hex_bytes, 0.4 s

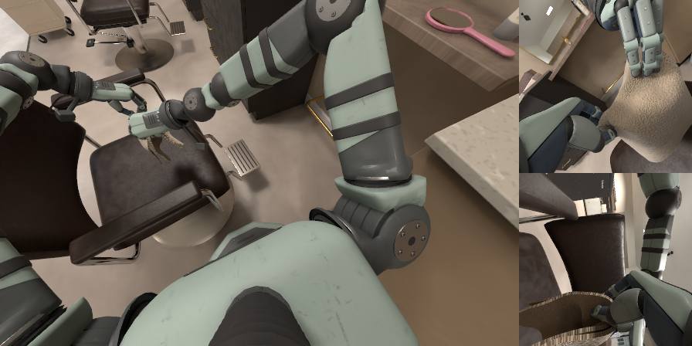R -306 377 289, -60 75 28, -76 -42 -50, 3, tips 12 26 106, 15 41 105, 3 41 105, -11 39 102. L -364 397 385, 6 100 5, -85 8 -52, 3, tips 13 -35 102, 16 -52 106, 3 -49 105, -10 -44 102. Camera 632, 0 90 43, 100 0 0

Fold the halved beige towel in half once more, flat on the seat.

911551943AAA8BB6D3FFF8008008008008008008008008008008008008275E6A858AA810801FFF800800800800800800800800800800800800
